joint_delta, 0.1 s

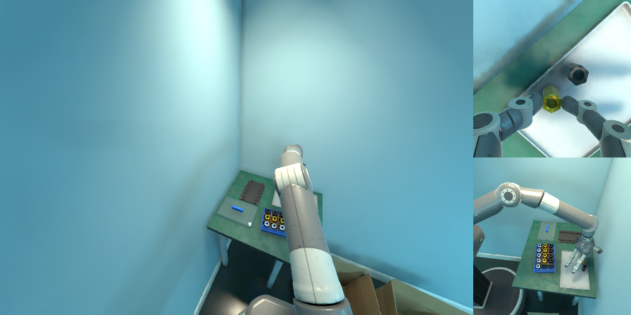R joints -24 65 -31 58 3 71 116, 786 75 858, 5 -14 -99, -73 -68 5, 23, tips 0 -24 176, 30 124 157, 0 22 178, -30 121 160. Torso joints 756. Base. Camera 22 184 1638, 75 25 -62, 32 -95 0

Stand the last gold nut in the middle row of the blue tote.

R499498500502500500500483t500503500i500499500m500497500r500503497
